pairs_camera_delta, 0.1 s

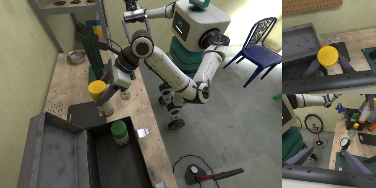R -7 -357 812, 27 95 12, -95 29 -14, 128. L -163 6 484, -64 56 52, -22 -78 58, 65. Camera 673, 1 -60 -80

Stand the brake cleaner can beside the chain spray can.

R: position x=+0 y=+0 z=+0 rotation rx=+0.0 ry=+0.0 rz=+0.0 | L: position x=-13 y=+23 z=-41 rotation rx=-0.3 ry=-3.2 rz=-3.2 grip=-13
